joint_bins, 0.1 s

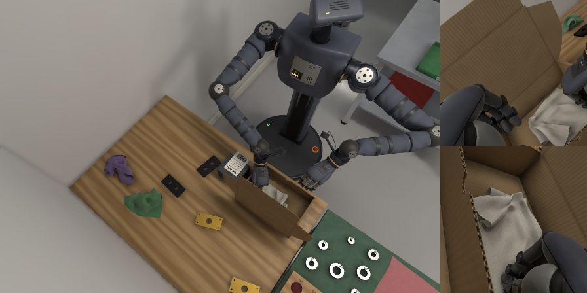R joints 75 12 -105 84 44 -47 51, 551 68 18, 4 -8 -100, 76 65 -2, 0, tips 14 44 125, 22 50 125, 4 48 126, -13 47 122, -28 49 109. L joints 60 77 -69 129 50 -44 46, 491 237 193, 20 -16 -97, -92 32 -24, 25, tips 15 -27 125, 21 -67 126, 4 -67 125, -12 -67 121, -28 -69 109. Torso joints 729. Base. Camera 1016 226 1386, -34 -29 -89, -56 82 -5

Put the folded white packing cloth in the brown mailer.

126 129 130 129 123 129 132 26 128 117 129 128 137 129 128 136 128 127 135 129 129 136 127 128 128 128 128 128 128 128 65 128 128 128 128 128 128 128 128 128 128 128 128 128 128 128 128 128 128 128
